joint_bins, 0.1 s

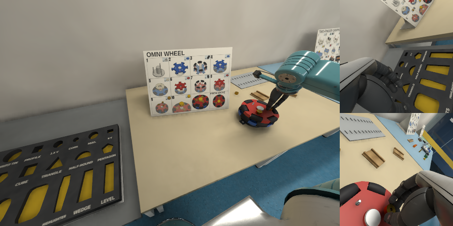R joints 102 101 -84 121 55 -104 99, 362 -583 93, -1 -3 -100, 8 -100 3, 18, tips 15 30 125, 23 63 125, 6 63 125. L joints -12 75 60 131 104 -88 0, 363 361 173, 0 0 -100, -82 58 0, 31, tips 15 -24 125, 24 -70 126, 6 -70 125. Torso joints 210. Base. Head -23 44. Camera 185 -31 417, 66 -27 -70, -38 -92 0

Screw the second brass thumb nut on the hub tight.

91 149 149 130 141 180 95 60 128 127 128 128 129 128 128 129 128 128 127 129 129 128 127 128 83 128 128 128 128 128 128 128 128 128 128 128 128 128 128 128
